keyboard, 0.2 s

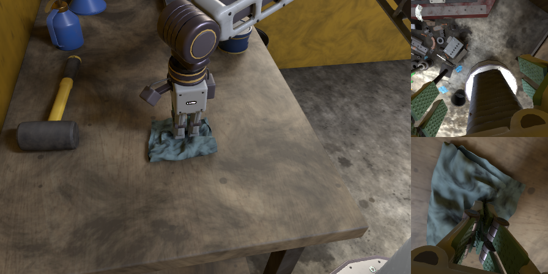R -18 496 506, -2 99 10, -22 -10 97, 3. L 364 364 -141, 0 100 0, -83 0 56, 112. Camera 1415, 3 72 70, 100 -4 0

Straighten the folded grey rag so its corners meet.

R> a2 r6 w3 k2 x3
